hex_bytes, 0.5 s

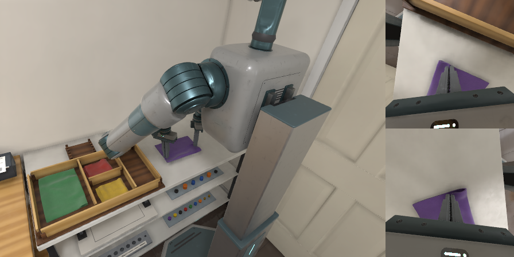R 119 839 1072, 2 99 -11, 13 -12 -99, 3. L -54 838 932, 10 99 -5, -91 11 40, 3. Base. Camera 855, 7 56 83, 99 -12 0

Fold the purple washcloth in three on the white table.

7FE7FF79E71780E7B3FFF7F181F7A88F37FB851FFF800800800
